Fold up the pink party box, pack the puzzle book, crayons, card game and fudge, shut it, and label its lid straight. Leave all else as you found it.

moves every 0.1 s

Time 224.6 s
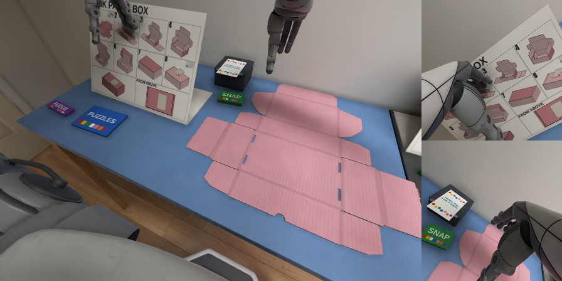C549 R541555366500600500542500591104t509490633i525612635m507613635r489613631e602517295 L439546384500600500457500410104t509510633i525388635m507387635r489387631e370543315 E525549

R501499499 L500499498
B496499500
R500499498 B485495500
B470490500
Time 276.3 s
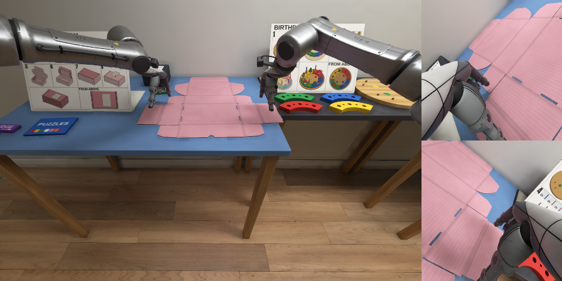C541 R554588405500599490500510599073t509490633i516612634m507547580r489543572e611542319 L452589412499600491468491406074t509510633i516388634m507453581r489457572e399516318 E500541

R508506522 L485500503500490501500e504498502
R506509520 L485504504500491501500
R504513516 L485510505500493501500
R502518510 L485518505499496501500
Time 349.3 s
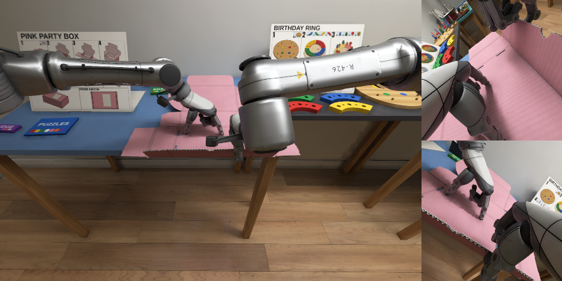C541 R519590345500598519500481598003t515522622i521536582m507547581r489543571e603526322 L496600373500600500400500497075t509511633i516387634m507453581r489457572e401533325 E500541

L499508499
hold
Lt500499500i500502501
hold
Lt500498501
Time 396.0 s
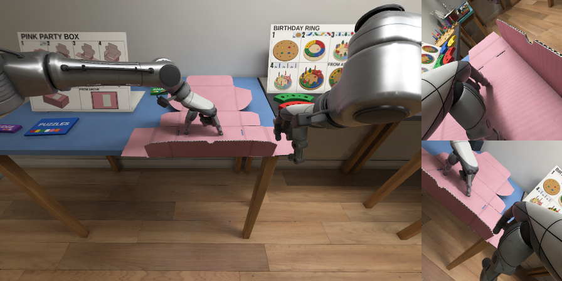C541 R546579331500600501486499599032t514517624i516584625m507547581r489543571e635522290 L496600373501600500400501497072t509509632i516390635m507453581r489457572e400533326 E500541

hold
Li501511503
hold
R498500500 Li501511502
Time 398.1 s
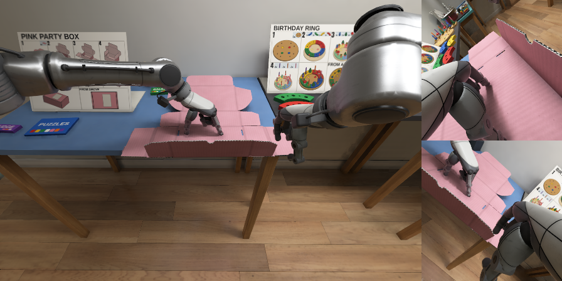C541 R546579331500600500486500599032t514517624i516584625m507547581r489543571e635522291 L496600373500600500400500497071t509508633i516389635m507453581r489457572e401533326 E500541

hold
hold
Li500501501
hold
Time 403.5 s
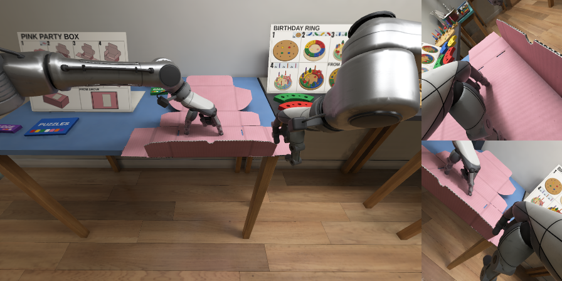C541 R545581330500600500486500599026t515521622i517580624m507547581r489543571e634523292 L496600373501600500400501497072t509509632i516390635m507453581r489457572e400533326 E500541

R497508500500500500500t500501500
R497508500t499498500i500498499
R498509501t500503500i501494499m500500498r500500498
R499509501t500500499i500501500m500500499r501500500e499502502
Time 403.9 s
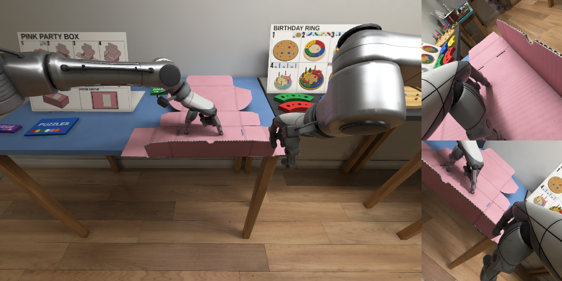C541 R544585331500600500486500599024t515521622i517577623m507547580r489543571e633525295 L496600373501600500400501497072t509509632i516390635m507453581r489457572e400533326 E500541

R499509500t500501500
R498508500m500500501r500500501
R498508500
R499507500t500501500
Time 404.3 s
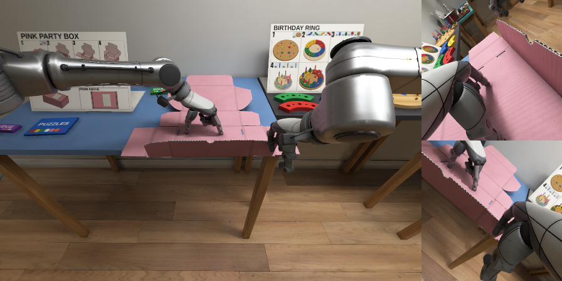C541 R544588331500600500486500599025t515522622i517579623m507547580r489543571e633526296 L496600373501600500400501497072t509509632i516390635m507453581r489457572e400533325 E500541

hold
hold
hold
hold
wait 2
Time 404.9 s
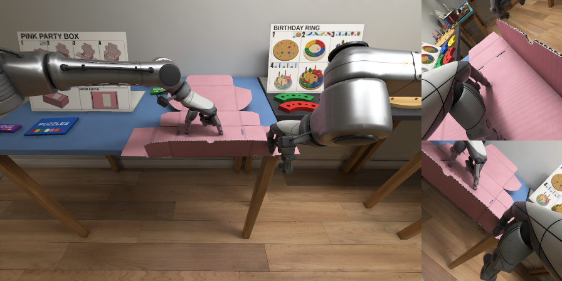C541 R544589331500600500486500599024t515523622i517579623m507547580r489543571e633526296 L496600373501600500400501497072t509509632i516390635m507453581r489457572e400533325 E500541

R499499505
R500497511500499500500
R499498516
R498499519
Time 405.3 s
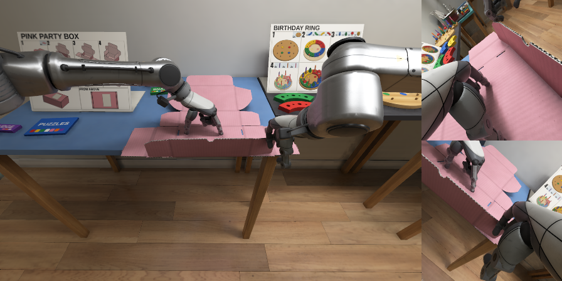C541 R544589336500600499485501599024t515523622i517579623m507547580r489543571e632527296 L496600373501600500400501497072t509509632i516390635m507453581r489457572e400533326 E500541

R495500520
R492500519i500500501
R490499518
R489499517
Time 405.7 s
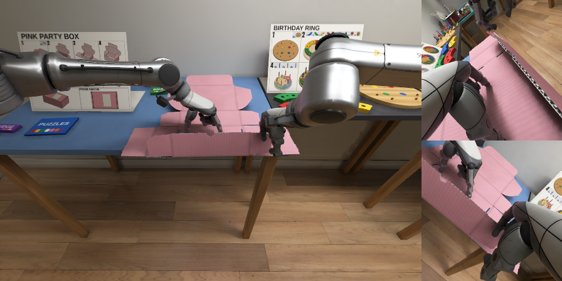C541 R541589345500600500485501599022t515523622i517575623m507547580r489543571e629528301 L496600373502600500400502497071t509509633i516390635m507453581r489457572e400533326 E500541

R487500515i499504501
R485500512i499505501 L498509499
R483501509i499505501 L498509499
R481502506i499506501
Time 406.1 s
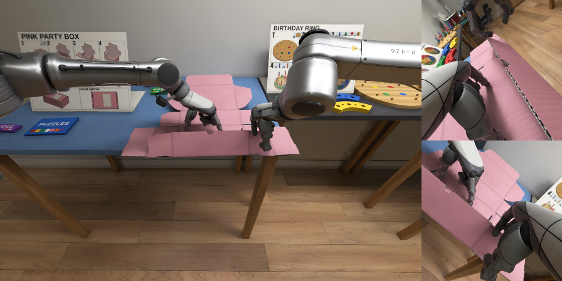C541 R534588349500600500485500599023t515523622i517577624m507547580r489543571e624529307 L496600374503600500400503497069t509508633i516393636m507453581r489457572e400534326 E500541

R480503503 L498509499
R480501500500500500500
R481500499e483497513
R483500499i500502500
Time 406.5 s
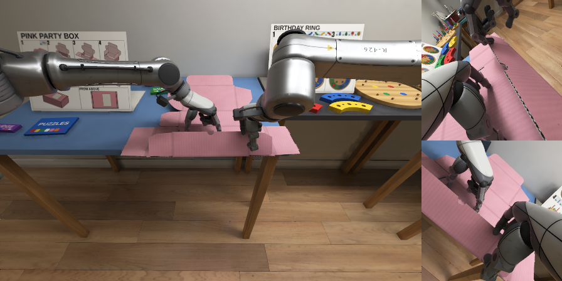C541 R526589350500600500486500599024t515523622i516580624m507547580r489543571e617528313 L496599373502600500400502497067t509507633i517395636m507453581r489457572e400533325 E500541

R486499499i500501500
R489499500
R493500500 Li500506501
R495500500i500500499
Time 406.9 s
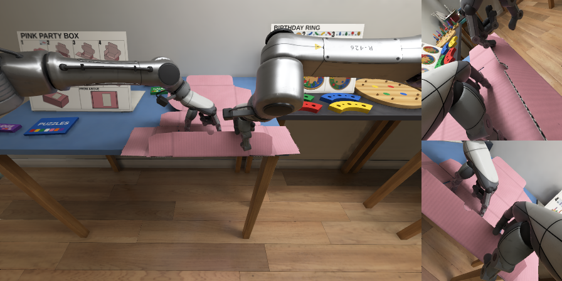C541 R522588350500600500486500599024t515523622i517580624m507547580r489543571e612528316 L496599373502600500400502497067t509507633i517395636m507453581r489457572e400533325 E500541

R497500500
Ri500499500 L498507499
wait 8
Ri500500501 Li500507501
hold
hold
hold
Ri500501500 L498508499
hold
hold
hold
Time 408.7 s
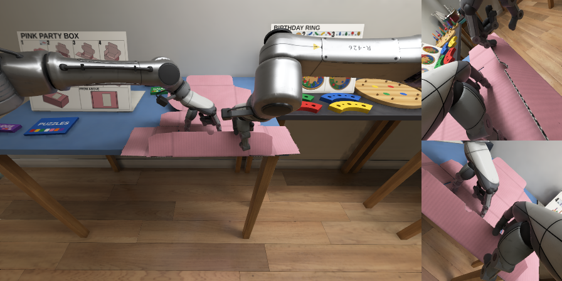C541 R522588350500600500485500599023t515523622i517578623m507547580r489543571e612528317 L496599373502600500400502497067t509507633i517395636m507453581r489457572e400533325 E500541

hold
hold
hold
hold
hold
Ri500502501
hold
hold
Ri499501500
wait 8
Ri500501500
hold
hold
Ri500501500
hold
hold
hold
hold
Li499508502
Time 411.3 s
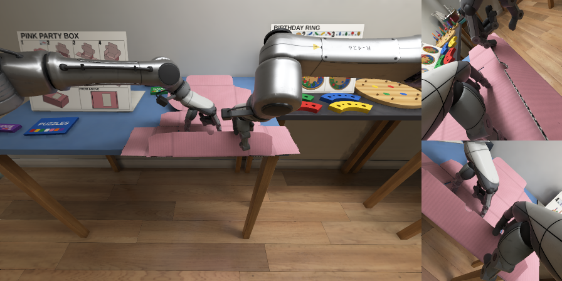C541 R522588350500600500485500599023t515523622i517579623m507547580r489543571e612528317 L496599373502600500400502497067t509507633i517395636m507453581r489457572e400533325 E500541

hold
hold
Li500507501
Li500506501
Li500505501
Li500505501
hold
Li500504501
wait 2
Li500503500
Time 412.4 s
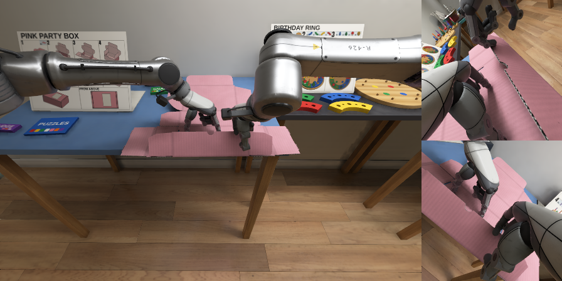C541 R522588350500600500485500599023t515523622i517579623m507547580r489543571e612528317 L496599373501600500400501497067t509507633i517395636m507453581r489457572e400533325 E500541

hold
Li499502500
Ri499501501
hold
Li500504501
hold
hold
hold
Ri500501500 Li500505501
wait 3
Li500505501
hold
Ri500501500 Li500506501
R500500499
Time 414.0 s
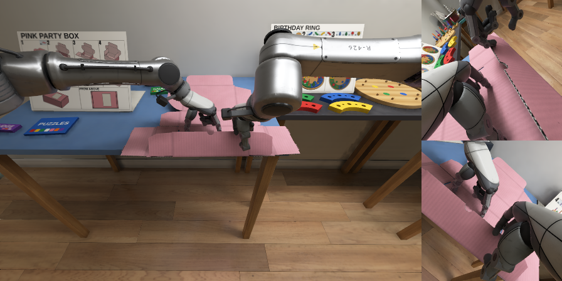C541 R522588350500600500485500599023t515523622i517579624m507547580r489543571e612528317 L496599373501600500400501497067t509507633i517394636m507453581r489457572e400533325 E500541

R500498497
R500495493
R500495490 Li500507501
R500495488
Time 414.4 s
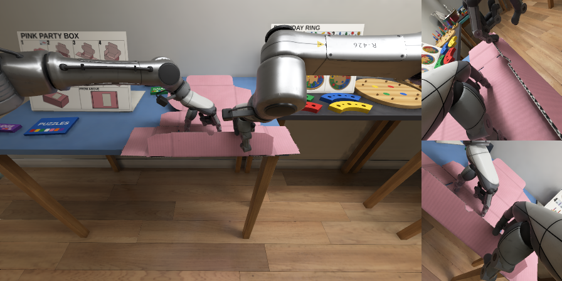C541 R522587346500600500485500599024t515523622i517579623m507547580r489543571e612527316 L496599373502600500400501497067t509507633i517394636m507453581r489457572e400533325 E500541

R501497486
R502499485 Li500508502
R503500484
R504500483
